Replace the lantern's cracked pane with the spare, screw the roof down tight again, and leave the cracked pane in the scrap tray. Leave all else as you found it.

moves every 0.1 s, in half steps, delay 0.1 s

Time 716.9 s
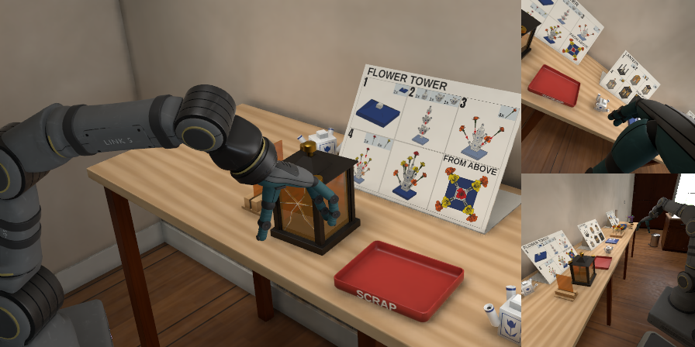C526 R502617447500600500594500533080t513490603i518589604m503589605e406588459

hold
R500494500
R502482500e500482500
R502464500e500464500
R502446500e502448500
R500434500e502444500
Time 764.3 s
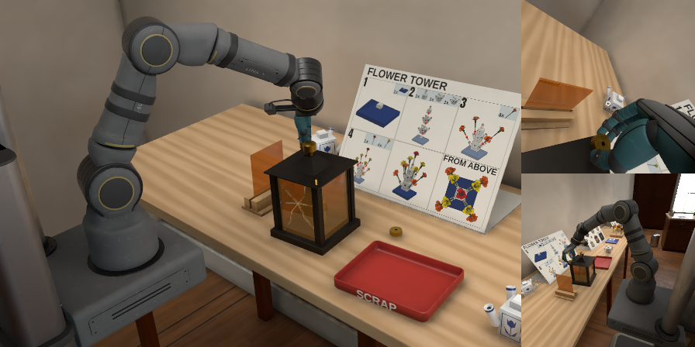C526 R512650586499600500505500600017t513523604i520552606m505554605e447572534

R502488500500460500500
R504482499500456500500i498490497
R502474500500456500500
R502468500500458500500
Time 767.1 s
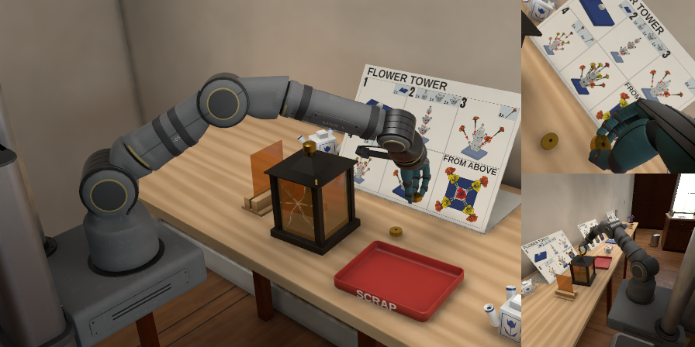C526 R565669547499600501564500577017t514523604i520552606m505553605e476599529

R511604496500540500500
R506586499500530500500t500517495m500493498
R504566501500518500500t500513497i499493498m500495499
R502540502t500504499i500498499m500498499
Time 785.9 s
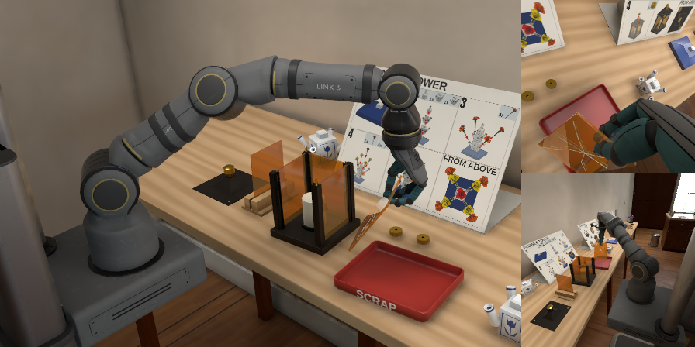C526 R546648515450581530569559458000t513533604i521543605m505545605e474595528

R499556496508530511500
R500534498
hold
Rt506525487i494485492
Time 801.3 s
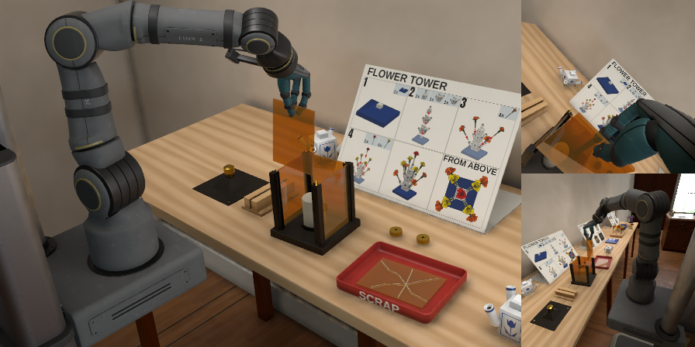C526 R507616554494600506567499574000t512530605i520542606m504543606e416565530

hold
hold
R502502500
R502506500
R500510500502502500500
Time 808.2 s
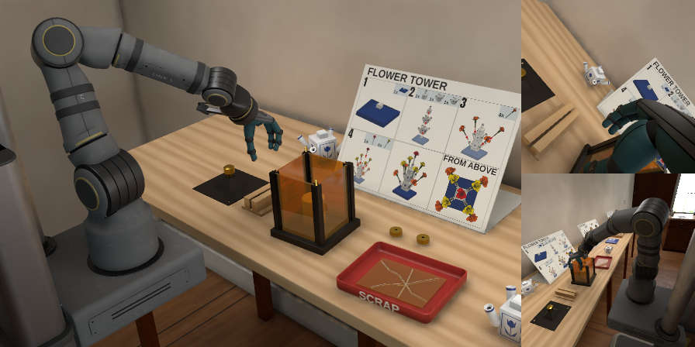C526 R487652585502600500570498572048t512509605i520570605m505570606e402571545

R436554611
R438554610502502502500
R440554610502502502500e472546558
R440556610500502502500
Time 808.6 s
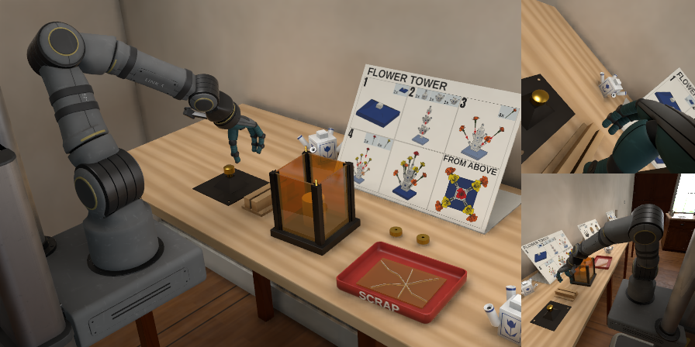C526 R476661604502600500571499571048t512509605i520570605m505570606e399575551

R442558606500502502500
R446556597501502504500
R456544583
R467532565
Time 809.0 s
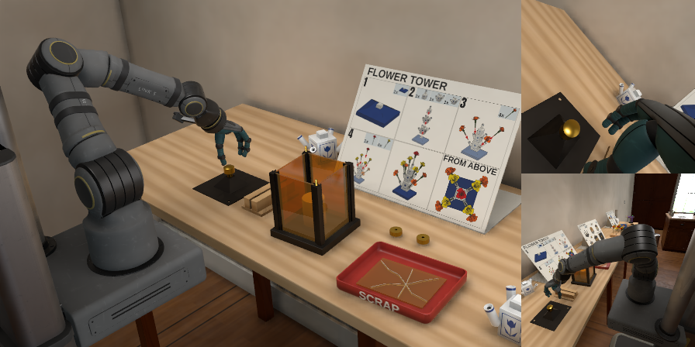C526 R467671621500600499572500570048t512509605i520570605m505570606e393585562

R479518542
hold
R499500506500500500500
R502498500
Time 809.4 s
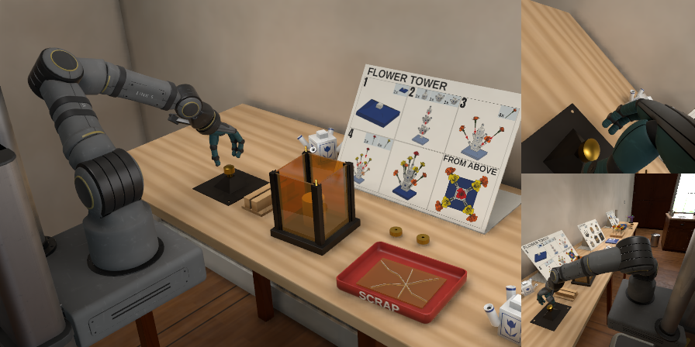C526 R463674628500600500572500570048t512509605i520570605m505570606e391591566

hold
hold
R504516497500502500500
R505532495500504500500t500504500i500497500m500497500e504512511
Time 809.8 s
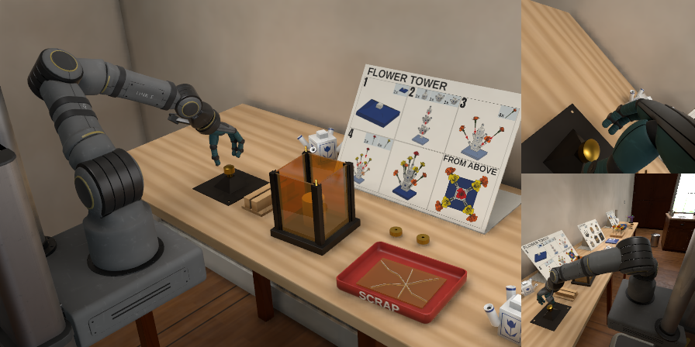C526 R463674628500600500572500570048t512509605i520570605m505570606e391591566

R505544495t500506500i500495500m500495500e509514517
R506542497i500495500m500495500e509512515
R504528499t500504500i500495500m500495500e508506511
Rt500504500i500495500m500494500e505502505
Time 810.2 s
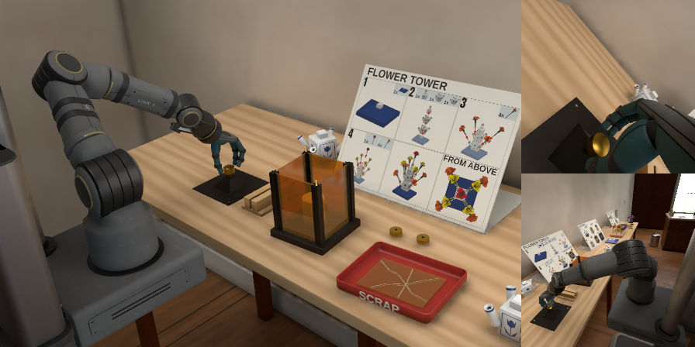C526 R463681628500600499573500568039t512514605i520565605m505565606e392593568

Rt500504500i500495500m500494500
Rt500504500i500495500m500494500
Rt500504500i500495500m500494500
Rt500504500i500495500m500494500
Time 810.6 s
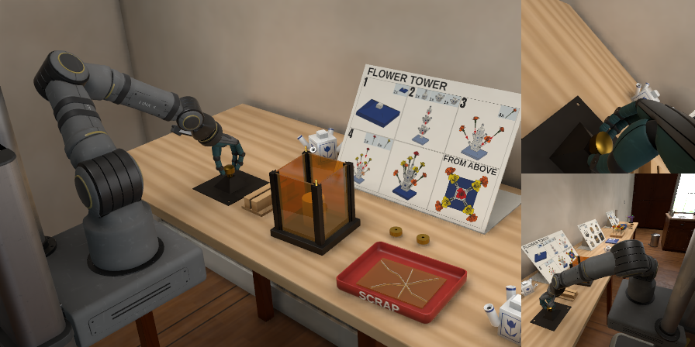C526 R463682628500600500573500568028t512518605i520559605m505558606e392594569

Rt500505500i500495500m500494500
R502498498t500500499i500495500m500499499
R502494498t500505499i500498499m500497498
R501490496t501513497i499495498m500493497
R502482498t502520495i499493497m500491496
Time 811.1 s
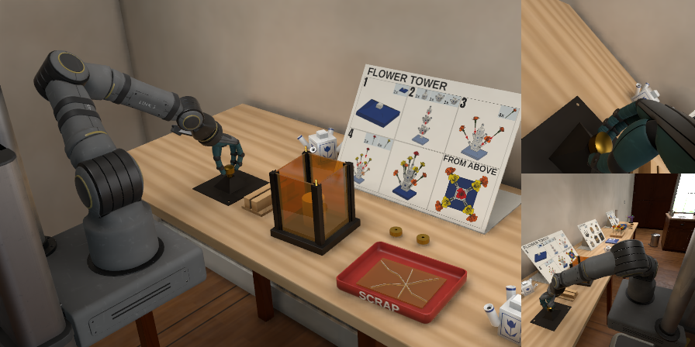C526 R463682628500600500573500568023t512519604i520555606m505555606e392593569

R502474498t502516496i499493498m500492497
R502466500t501517495i499492498m500491497
R504462497t501519494i498491497m500490496
R504464499t501520494
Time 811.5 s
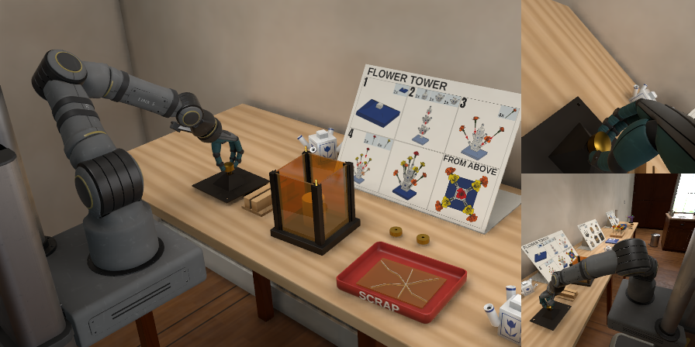C526 R463679628500600499573500568021t513521604i521555605m505555605e392592567

R502472500i498490497
R502482500
hold
hold
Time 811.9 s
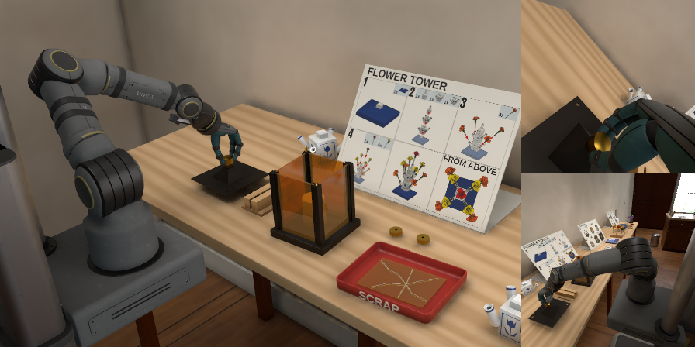C526 R463674628500600500573500568021t513521604i520555605m506555606e390592566

hold
R501466496e492496489
R505434491502498500500e486488478
R515400479502496500500
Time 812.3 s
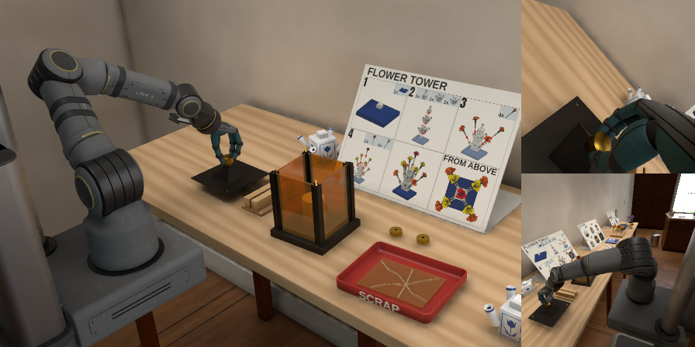C526 R464673628500600499573500568021t513521604i520555605m506555606e390591566

R526384463
R543380446500496500500
R557386429498496500500
R569402417498496500500e527454459
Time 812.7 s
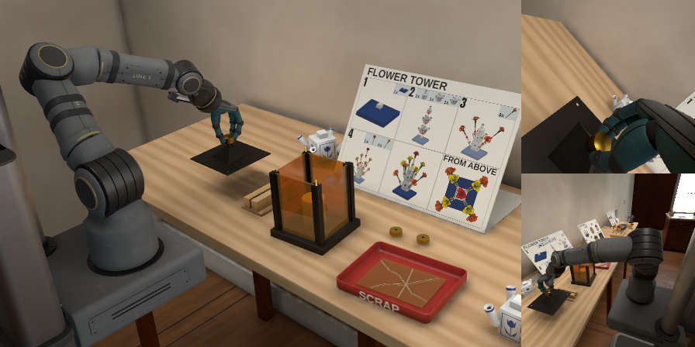C526 R467656623500600501572499570021t513521604i520555605m506555606e389586559

R575416408498496500500e532458462
R580430401500496498500e538460463
R583438394500496498500e544460464
R586444387500496498500e548462463
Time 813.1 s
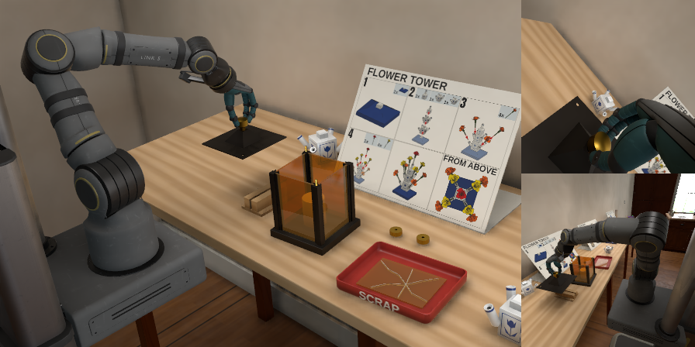C526 R478641609500600500570500572021t513521604i520555605m506555606e394578552

R586444387500496500500e553464466
R586444387498496500500e555468468
R586444391500496500500e559472467
R589450393498494498500t503520494e568474462
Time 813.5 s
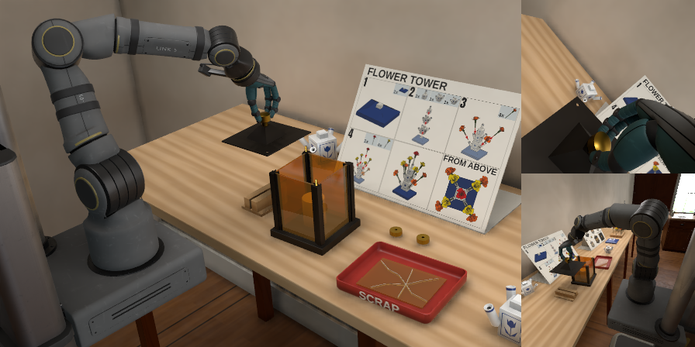C526 R492632591501600500568499573021t512521604i520555605m506554606e403572546

R589464397
R586492401500496498500
R576520413500496498500
R554542440
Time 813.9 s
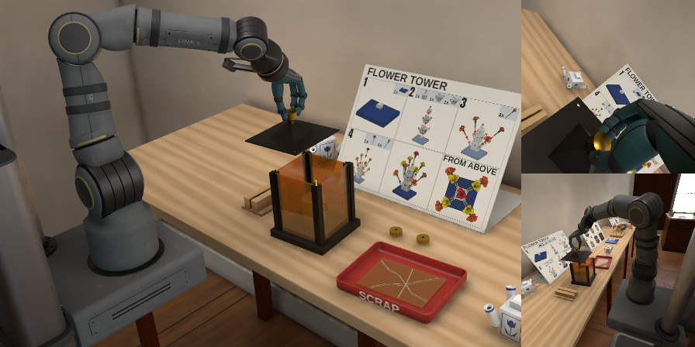C526 R507626573501600500566499575021t513521605i520555605m506554605e415567539

R531550468
R512538490
hold
R500504502500500500500
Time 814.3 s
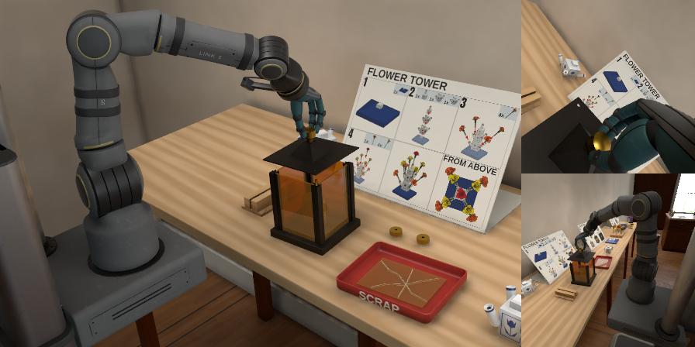C526 R514634565502600500565499576021t513521605i520555605m506554605e424565528

hold
hold
hold
R500498500500498502500
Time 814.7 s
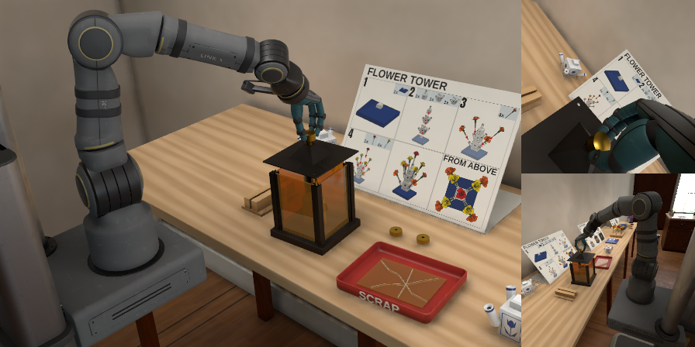C526 R514635566502600500565499576021t514521605i520555605m506554605e425565527

R502504500503494504500
R502508500503492504500
R502510500
R500508500
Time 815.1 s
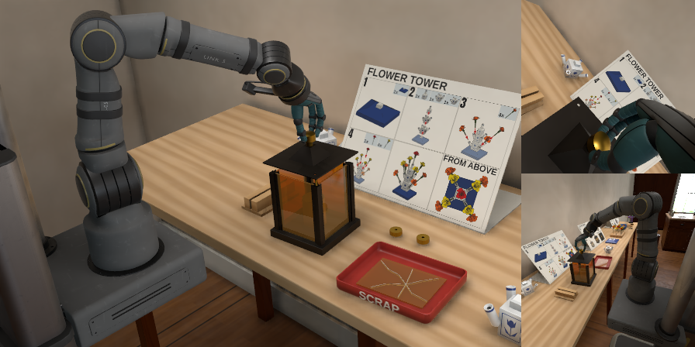C526 R514636566501600501563499578021t514521605i520555605m506554605e427565524

R500506502
R503506504
R501504504
R498500500
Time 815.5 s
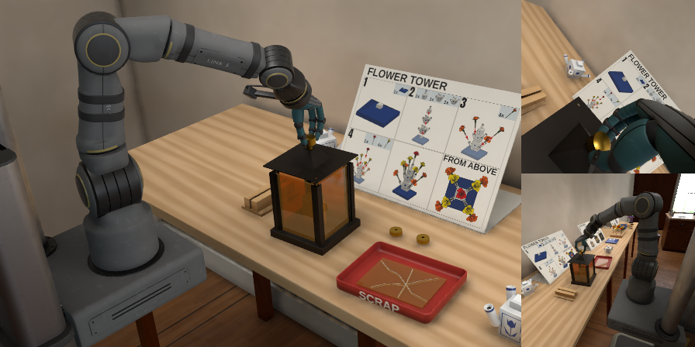C526 R514638566500600501562499579021t514521605i520555605m506554605e429566521

R496498499
R497498496t501520494m499490496
R501498496
R504500497
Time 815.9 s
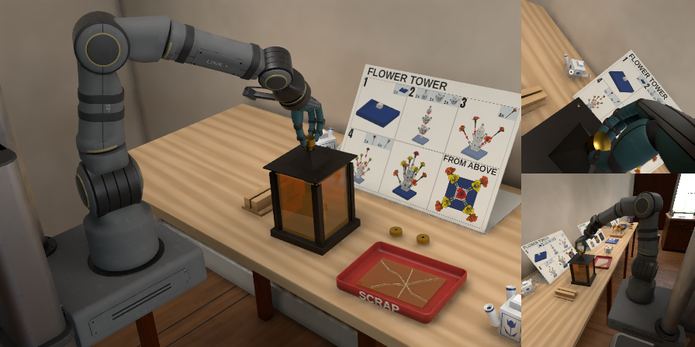C526 R513638566500600501562499578021t513521605i520555605m506554605e428565522

R506502499
R504504501
R502506502
R500508502
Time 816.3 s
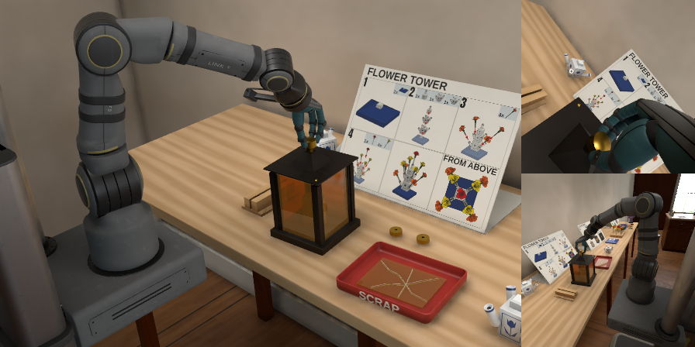C526 R514639566500600501562499579020t513521605i520555605m505554605e430566520

R500510502
R500508502
hold
hold
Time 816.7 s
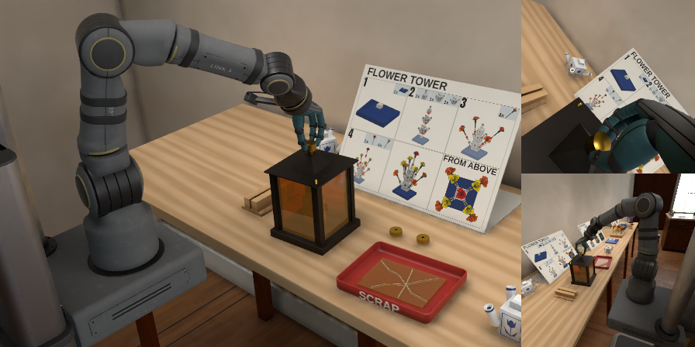C526 R514641566500600501562499579020t513521605i520555605m505554605e431566518

hold
R502500500t500516495i499492498m500492497
Rt500506499i500497499m500497499
Rt500499500i500501500m500501500
Rt500499500m500501500
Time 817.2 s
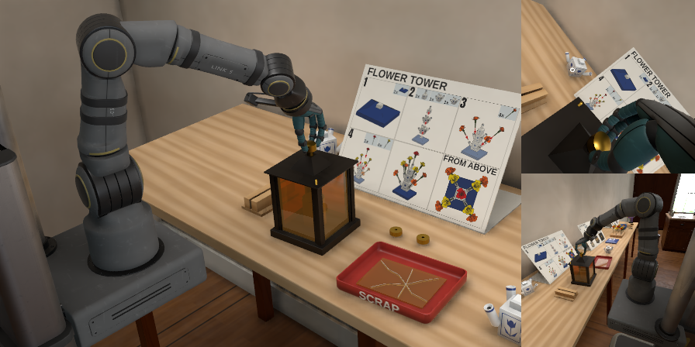C526 R514641566500600501562499578021t513521605i521555605m505554606e431566518

Rt500499500i499502500m500502500
R500500500t500498500i500502500m500502500
Rt500495500i500505500m500506500
Rt500491500i500510500m500511500
Rt500491500i500511500m500512500
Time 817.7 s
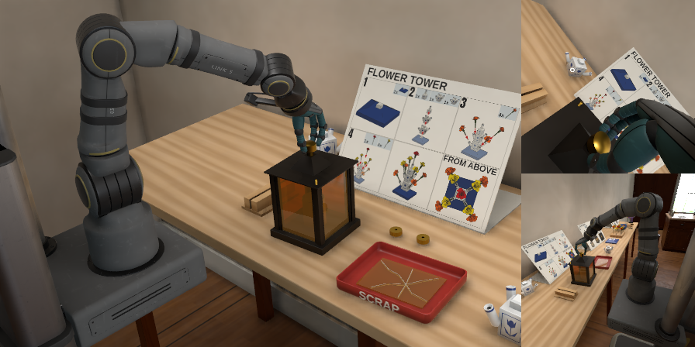C526 R514641566500600501562499578031t513516605i520560605m505560606e431566518

hold
hold
hold
R502498500t500505500i500498500m500497500
R502478502t500503500i500499500m500498499
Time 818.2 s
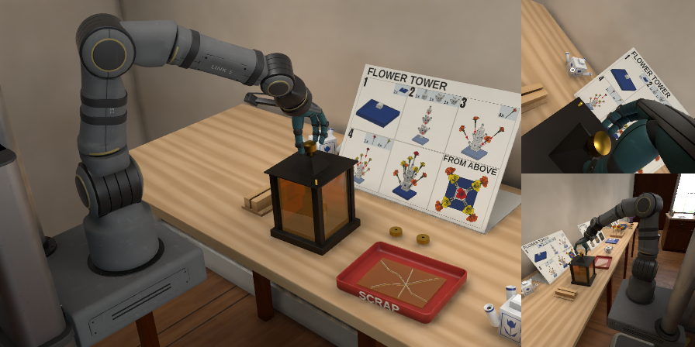C526 R514641566500600501562499579048t513509605i520570605m505570606e431566518

R504454501t500509499i499496500m500496499
R520452497500496500500t499502500i500496500m500497500
R543468488500494500500t500506499m500496500
R576506481500490502500t500499500m500499500
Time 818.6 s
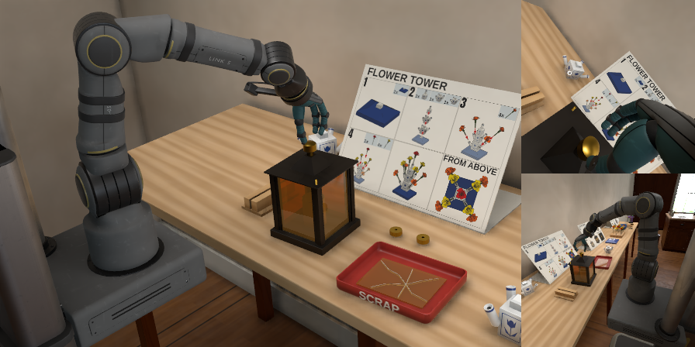C526 R515635566500600501561499579038t513515604i520566605m505566605e429566520

R603542474500490502500i500499500
R616572476500488500500
R617586475498488500500
R610594477498486498500
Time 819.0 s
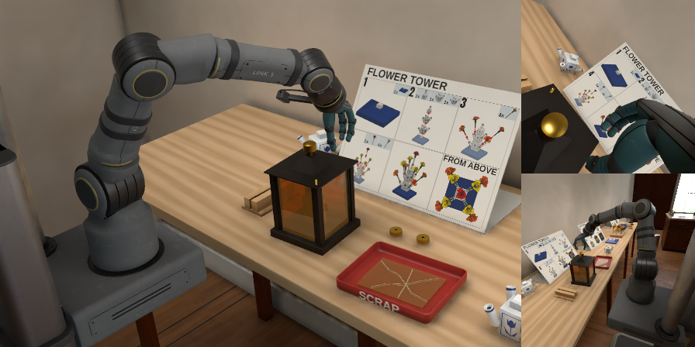C526 R531641562499600501556499583037t513515604i520565605m505565605e448573507

R602600478500486498500
R590610480500486498500
R580616482500486498500
R564624483500488498500
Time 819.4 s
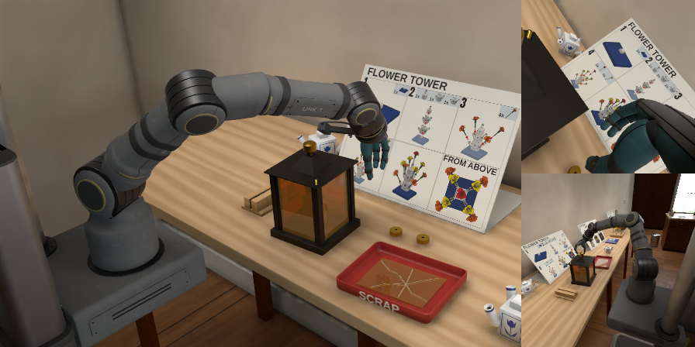C526 R547658558499600500549500587037t513515604i520564605m505565605e466589503

R548626485500488498500
R528612489500490498500
R515588493500492498500
R506554497500494498500
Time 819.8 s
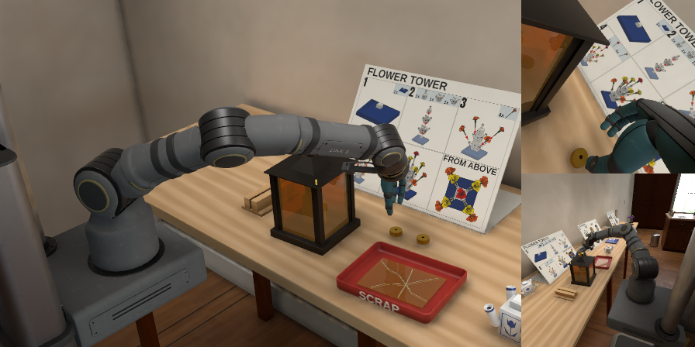C526 R555678556499600500543500590037t513515604i520564605m505565605e477606503

hold
hold
hold
hold
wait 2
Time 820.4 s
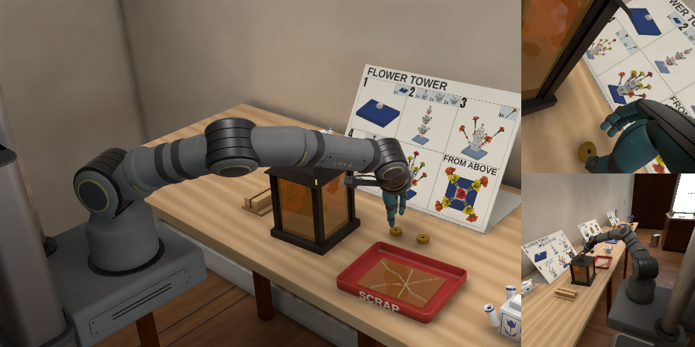C526 R556683555500600500541500591037t513515604i520564605m505565605e479610503

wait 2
R502518500
R504536497t500502500i500497500m500497500
R504548497t500505500i500495500m500495500
R504546497i500495500
R502532500t500504500i500495500m500495500
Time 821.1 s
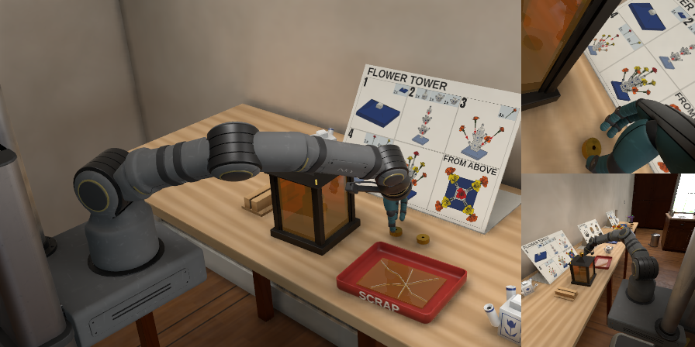C526 R556687555500600500541500591033t513516604i520562605m505562605e480613503

Rt500504500i500495500m500495500
R500504500t500504500i500495500m500495500
Rt500504500i500495500m500495500
Rt500499500i500494500m500495500
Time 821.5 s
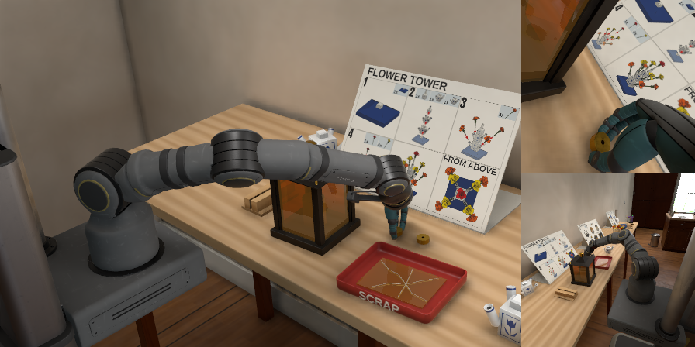C526 R556692555500600500541500591022t513521605i520556605m505556605e480616503

Rt499500500i500498500m500499500
R500494500t500506499i499497499m500499499
R500486500t501514497i499497498m500498498
R500474498t502516496i499494498m500495498
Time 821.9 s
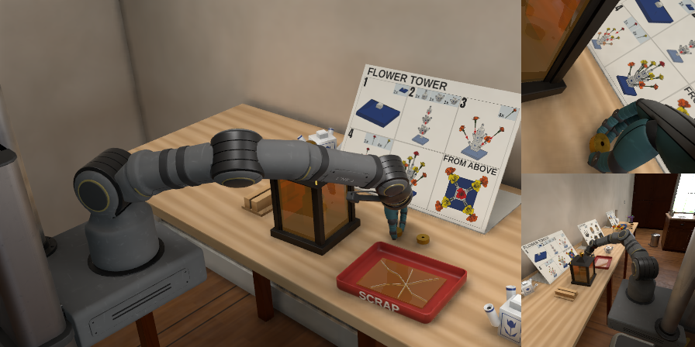C526 R556691555500600500541500591021t513520605i520554606m505554605e480615503

R498466498
R498464498i499492498m500493498
R498470498
R500480498
